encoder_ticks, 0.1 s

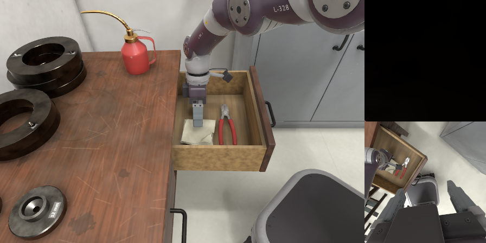R joints -11 29 8 98 0 46 11, 471 -112 831, 0 0 -100, 0 -100 0, 94. L joints -14 98 6 35 -10 55 65, 513 109 484, -19 19 -96, 67 -69 -27, 57. Torso joints 550. Camera 136 479 1046, 53 -42 -74, -67 -74 -6
1926,2374,2134,3164,2047,2567,2170,94,1891,3161,2112,2448,1939,2674,2783,57,550

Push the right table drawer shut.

1926,2377,2137,3165,2047,2561,2170,94,1902,3072,2104,2628,1947,2552,2778,64,554
